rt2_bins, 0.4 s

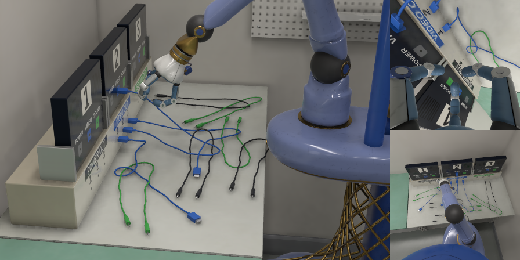R 569 143 1005, 57 7 -82, -42 88 -22, 34, tips 0 -30 133, 20 11 132, -20 11 133. Base. Camera 262 1689 1645, 10 -90 -42, -99 -11 1

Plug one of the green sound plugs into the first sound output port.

0 125 150 120 159 150 85 208 128 131 128 128 128 128 128 128 128 128 128 128
